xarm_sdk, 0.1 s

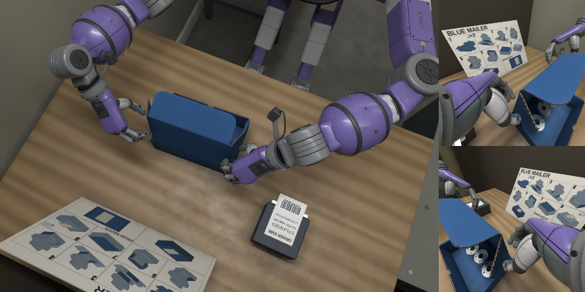R 637 -253 973, -34 38 -86, 87 46 -14, 37, tips 15 21 124, 24 73 125, 6 73 125, -10 40 66. L 631 -1 973, -32 -40 -86, -90 41 15, 36, tips 15 -22 124, 21 -73 125, 5 -73 125, -12 -74 121. Base. Camera 850 54 1792, -27 -12 -96, -38 92 -1
right.set_servo_cartesian([637.4, -252.7, 972.9, -170.4, -29.6, 113.2])
right.set_gripper_position(326)
right.move_thumb(14.9, 21.1, 124.0)
right.move_index(23.6, 73.1, 125.1)
right.move_middle(6.1, 72.7, 124.8)
right.move_ring(-9.9, 40.2, 65.6)
left.set_servo_cartesian([630.6, -0.9, 973.4, 170.2, -29.5, -109.7])
left.set_gripper_position(320)
left.move_thumb(15.1, -21.8, 124.3)
left.move_index(20.8, -72.5, 125.3)
left.move_middle(4.5, -73.4, 125.5)
left.move_ring(-12.1, -73.9, 121.5)
base.move(0.0, 0.0, 0.0)

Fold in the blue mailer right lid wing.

right.set_servo_cartesian([637.0, -247.8, 972.9, -170.5, -29.7, 113.1])
right.set_gripper_position(301)
right.move_thumb(14.9, 21.8, 123.9)
right.move_index(23.6, 72.7, 125.1)
right.move_middle(6.1, 72.6, 124.8)
right.move_ring(-9.6, 40.2, 65.6)
left.set_servo_cartesian([629.9, -5.4, 973.6, 170.4, -29.6, -109.7])
left.set_gripper_position(336)
left.move_thumb(15.1, -19.6, 124.7)
left.move_index(20.9, -72.5, 125.3)
left.move_middle(4.5, -73.9, 125.5)
left.move_ring(-12.1, -74.5, 121.5)
base.move(0.2, 0.0, 0.0)
